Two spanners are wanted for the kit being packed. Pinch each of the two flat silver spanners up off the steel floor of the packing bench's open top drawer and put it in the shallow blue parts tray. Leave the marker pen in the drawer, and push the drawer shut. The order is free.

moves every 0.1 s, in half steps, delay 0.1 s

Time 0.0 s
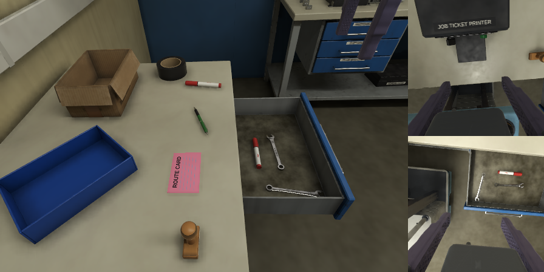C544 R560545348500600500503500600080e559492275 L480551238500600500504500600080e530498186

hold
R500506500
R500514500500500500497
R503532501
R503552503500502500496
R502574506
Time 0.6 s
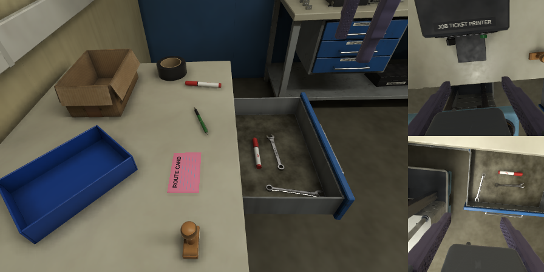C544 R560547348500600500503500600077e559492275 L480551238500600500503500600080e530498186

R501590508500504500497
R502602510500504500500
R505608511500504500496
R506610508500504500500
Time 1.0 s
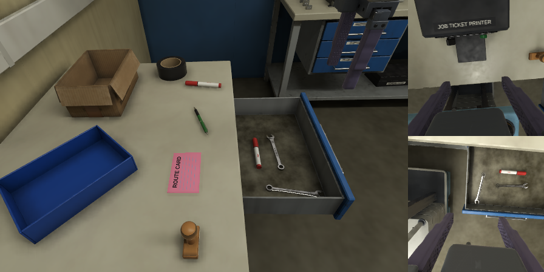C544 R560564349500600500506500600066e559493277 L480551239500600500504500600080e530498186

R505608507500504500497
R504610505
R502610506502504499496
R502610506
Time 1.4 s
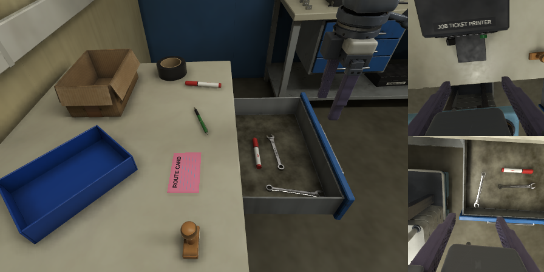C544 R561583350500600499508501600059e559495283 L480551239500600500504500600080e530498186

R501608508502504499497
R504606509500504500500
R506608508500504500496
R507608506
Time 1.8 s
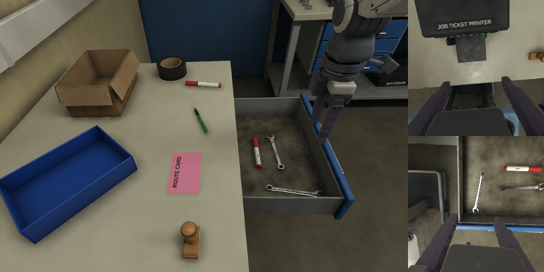C544 R561602352500600500510500599052e560499292 L480551239500600500504500600080e530498186

R506608504501504502497
R504608505
R505610507502504499496
R505610507502504499500
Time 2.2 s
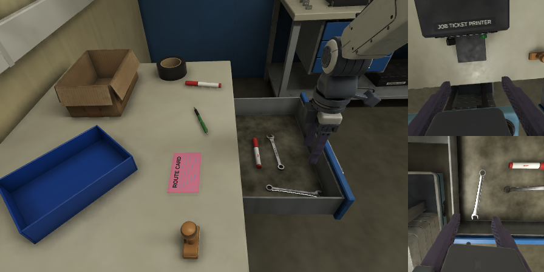C544 R562619353500600499512501599049e560504300 L480551239500600500504500600080e530498186

R505608507
R505600507500504500500
R502590506500504500497
R500572504
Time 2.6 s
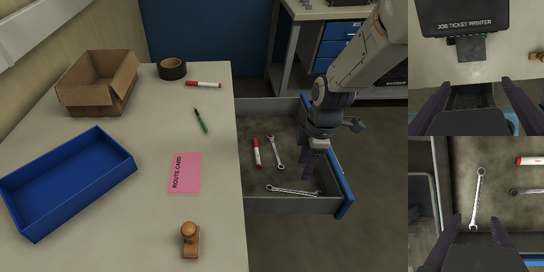C544 R563639354500600499514501599042e561517314 L480551239500600500504500600080e530498186

R500550504
R499528503
hold
R500504500
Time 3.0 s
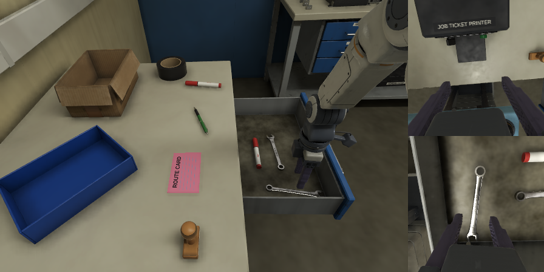C544 R563648355500600500515500599042e561521318 L480551239500600500504500600080e530498186

hold
hold
R500500500500500500492
R502502499
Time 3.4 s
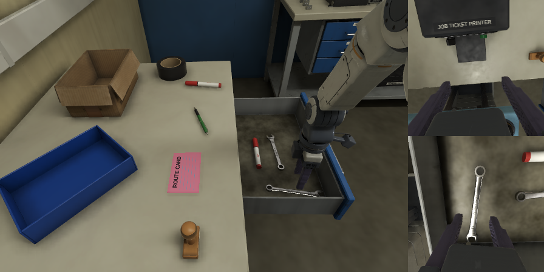C544 R563648355500600500515500599034e561521318 L480551239500600500504500600080e530498186

R502506499
R503510501
R503512501
R504512500502502499500
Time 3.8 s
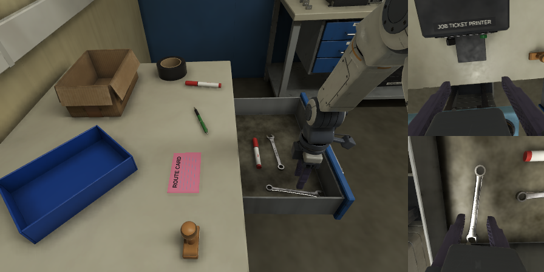C544 R563649355500600500515500599034e562522318 L480551239500600500504500600080e530498186

R504512498
R504514498
R504514498500502500500
R504514500
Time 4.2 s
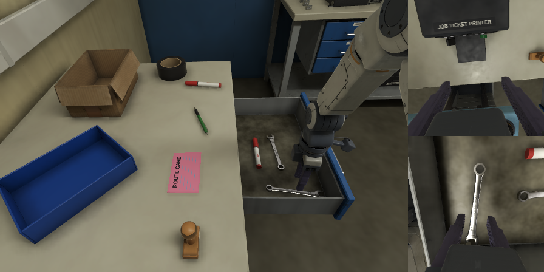C544 R564652355500600500516500599034e562524320 L480551239500600500504500600080e530498186

R504512500
R504512500500502500500
R504510498
R504510498
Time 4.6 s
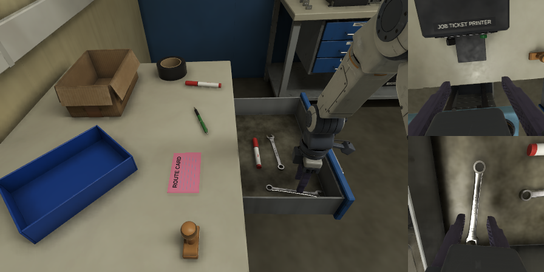C544 R565654355500600500517500598034e563525321 L480551239500600500504500600080e530498186

R504512498
R502512499
R502514499
R500512500
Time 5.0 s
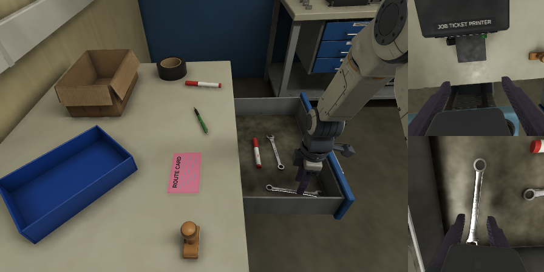C544 R565656354500600500517500598034e563527322 L480551239500600500504500600080e530498186

R500512500
R500510500
R500508500
hold
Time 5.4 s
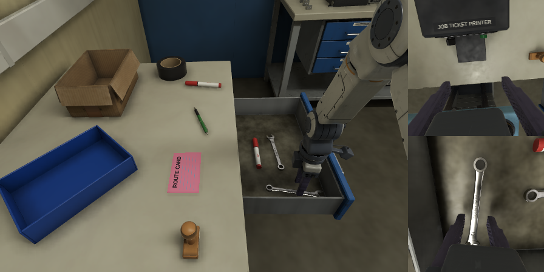C544 R565658354500600500517500598034e563528322 L480551239500600500504500600080e530498186

R501504502
hold
R500504500
R500504500
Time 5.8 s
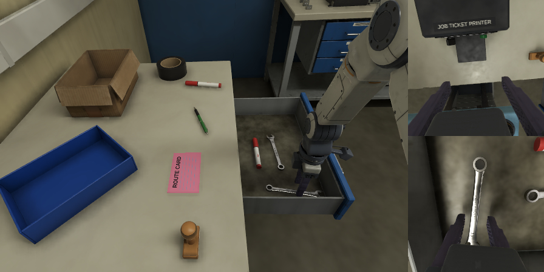C544 R565659354500600500517500598034e563529323 L480551239500600500504500600080e530498186

hold
R500504500
R500504500
hold
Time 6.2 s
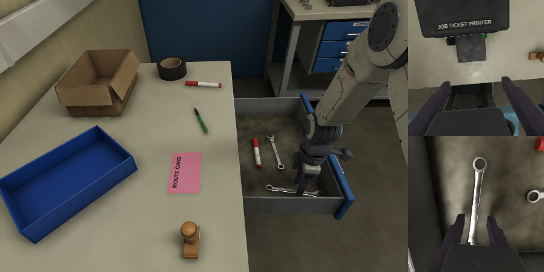C544 R565660354500600500517500598034e563529323 L480551239500600500504500600080e530498186

R499504498
R499504498
R499506498
R500506500
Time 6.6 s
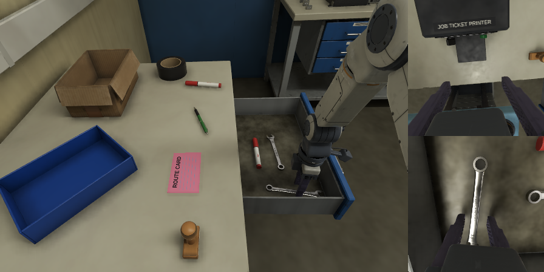C544 R565660354500600500517500598034e563530323 L480551239500600500504500600080e530498186

hold
R500504500
R500504500
R500504500
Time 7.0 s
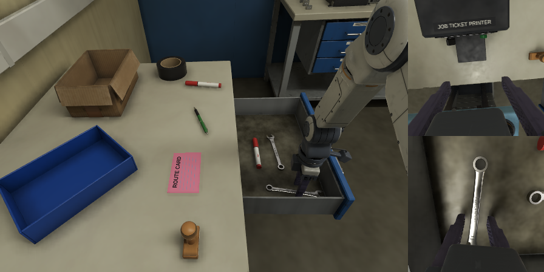C544 R565661354500600500517500598034e563531324 L480551239500600500504500600080e530498186

R500504500
R500504500
R500504500
R501504502
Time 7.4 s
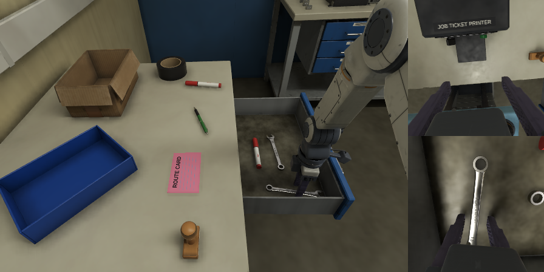C544 R565662354500600500517500598034e563531324 L480551239500600500504500600080e530498186

R500504500
R500504500
R500504500
R500504500
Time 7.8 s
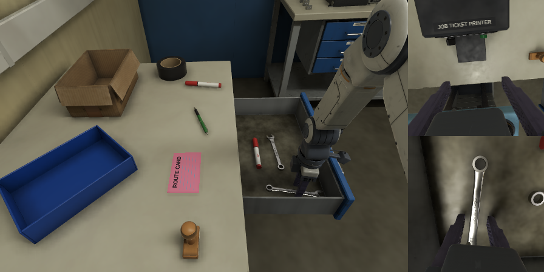C544 R565663354500600500517500598034e563532325 L480551239500600500504500600080e530498186

R500504500
R500504500
R500504500
R500504500
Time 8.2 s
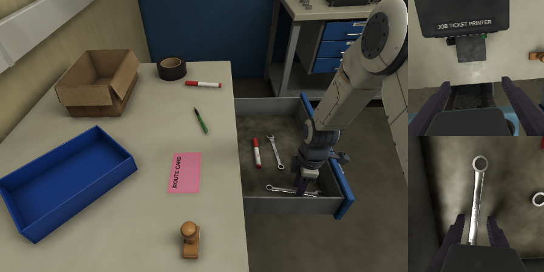C544 R565663354500600500517500598034e563532325 L480551239500600500504500600080e530498186

R500500500
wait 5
R500500500500500500492
hold
R499500498500500500492
hold
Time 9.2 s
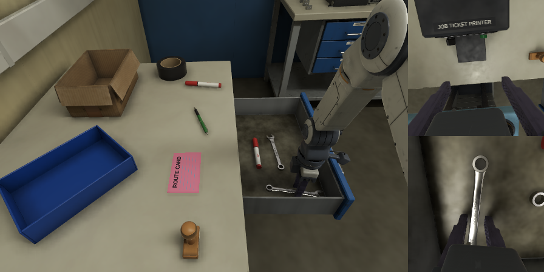C544 R565663354500600500517500598020e563532325 L480551239500600500504500600080e530498186

R501500497500500500492
hold
R500502500502502499495
R500500500
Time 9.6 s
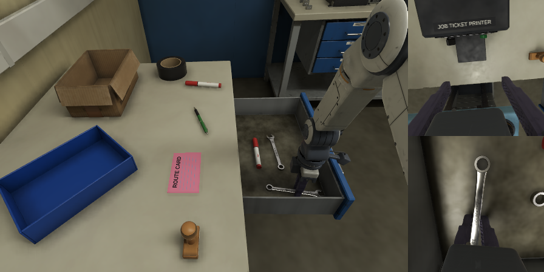C544 R565663354500600500518500598013e563532325 L480551239500600500504500600080e530498186

R500500500500500500495
hold
hold
hold
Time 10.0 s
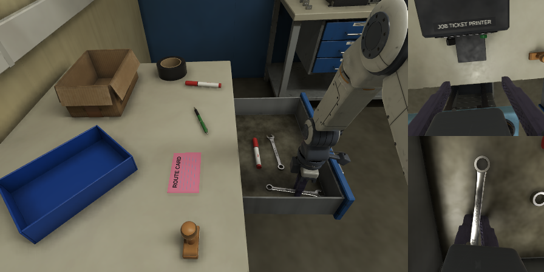C544 R565663354500600500518500598013e563532325 L480551239500600500504500600080e530498186

R500490500
R497478499
R497454499
R496434500
R496412500
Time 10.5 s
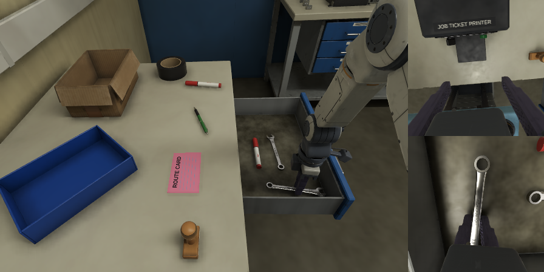C544 R565659354500600500518500598013e563530323 L480551239500600500504500600080e530498186

R497400497
R495390498
R493386499
R487386499500498500500
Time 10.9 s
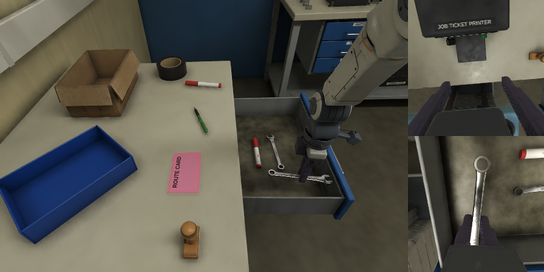C544 R564639354500600501518499598013e562515312 L480551239500600500504500600080e530498186

R481388497
R471388497503494501500
R462390497503490501500
R450396495505486502500
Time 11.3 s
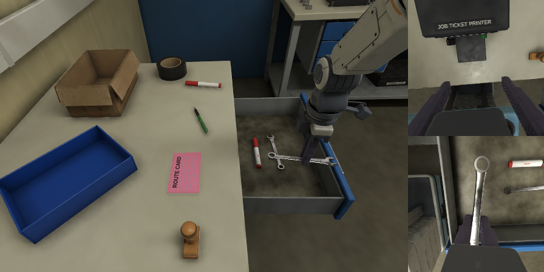C544 R560620354500600502515498599013e559504300 L480551239500600500504500600080e530498186

R444404496505482502500
R431412497508480503500
R421418499508476503500
R412426496509474505500
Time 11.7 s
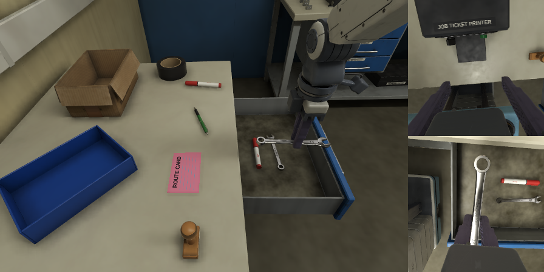C544 R548604353499600506503494600013e555498289 L480551239500600500504500600080e530498186

R404432495509474505500
R400442495509474505500
R395450495510472504500
R392458496510472504500
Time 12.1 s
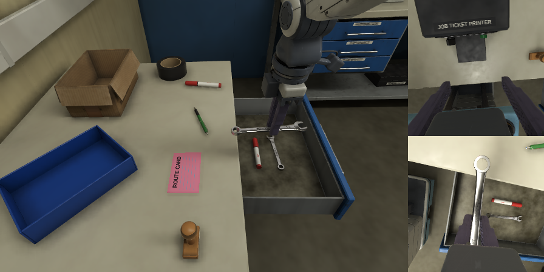C544 R532593353495599511487489599013e551495283 L480551239500600500504500600080e530498186

R389464495510472504500
R386470492509474505500
R386476492509474505500
R383482491509476505500
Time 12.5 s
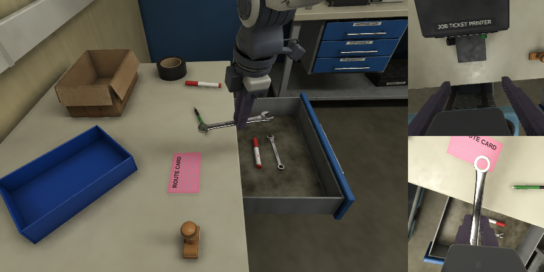C544 R512588352491598516472482594013e546495281 L480551239500600500504500600080e530498186

R383486491509476505500
R383488491508476503500
R383492491508476503500
R383494491508476503500
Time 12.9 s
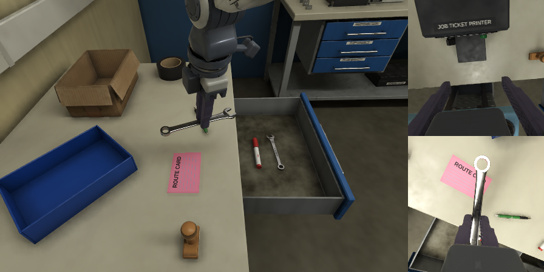C544 R495586351487597518461478589013e541497281 L480551239500600500504500600080e530498186

R382496489509478505500
R382498487509478505500
R383504487509480505500
R384508489508480503500
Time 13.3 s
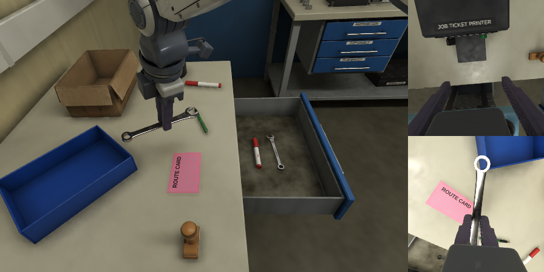C544 R472585349482596522448472581013e530501284 L480551239500600500504500600080e530498186

R385508490508480503500
R384508493508480503500
R384510493508482503500
R384514493506484504500
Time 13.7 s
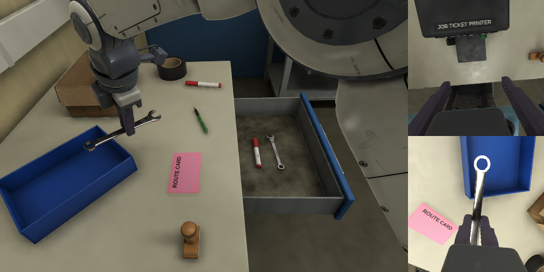C544 R452587348479595524440468573013e519508286 L480551239500600500504500600080e530498186

R385520490506484504500
R387524490505486502500
R389530489505488502500
R393536489503490503500
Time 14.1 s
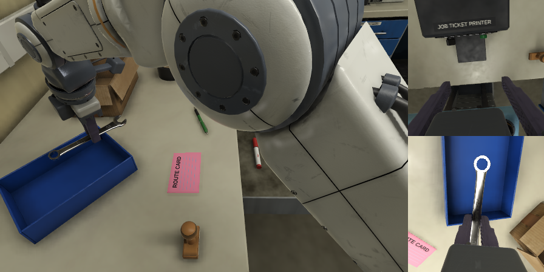C544 R432591346476594524434466567013e506519289 L480551239500600500504500600080e530498186

R400542490
R414548491503496501500
R430550493
R451544497
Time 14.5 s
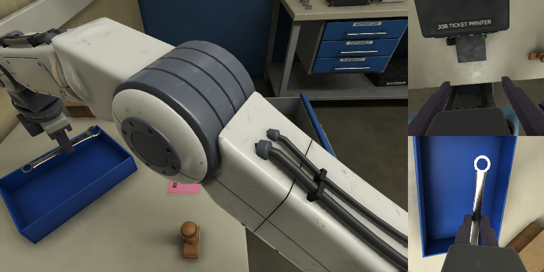C544 R416599345475594525432465564013e495536291 L480551239500600500504500600080e530498186

R470534500
hold
R496508500
hold
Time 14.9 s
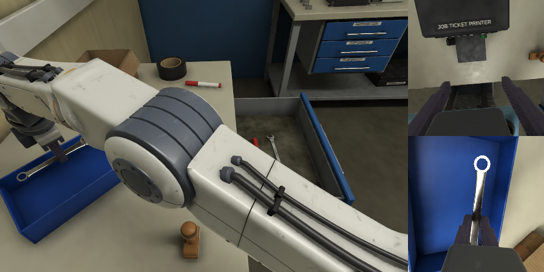C544 R412604345475593525432464564013e492542292 L480551239500600500504500600080e530498186

hold
R500498500
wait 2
R500500500
R500504500
R500508500
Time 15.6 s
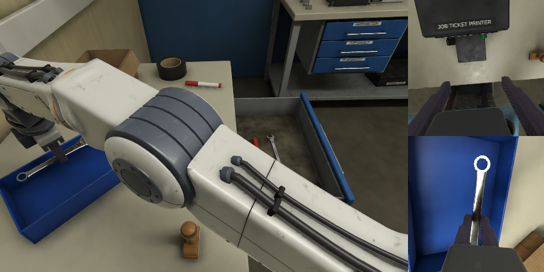C544 R412604345474593525432464564013e492542292 L480551239500600500504500600080e530498186

R500512500
R499512498
R499512498
R500512500
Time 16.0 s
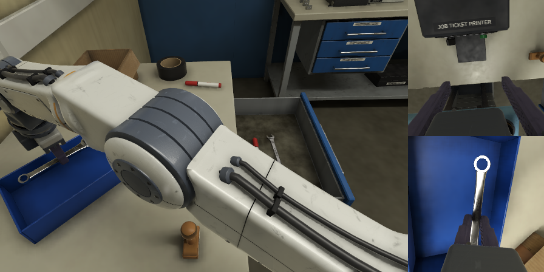C544 R412605345474593525432464564013e492543292 L480551239500600500504500600080e530498186

R500512500
R500512500
R500512500
R500512500
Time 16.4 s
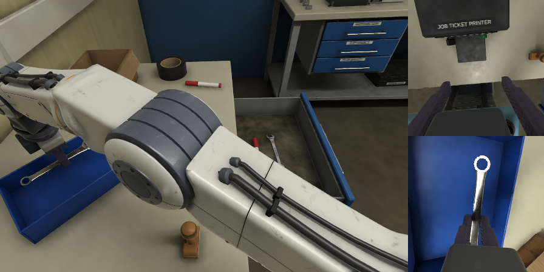C544 R412608345474593525432464564013e492543292 L480551239500600500504500600080e530498186

R500512500498500501500
R500512500
R500512500
R499512498
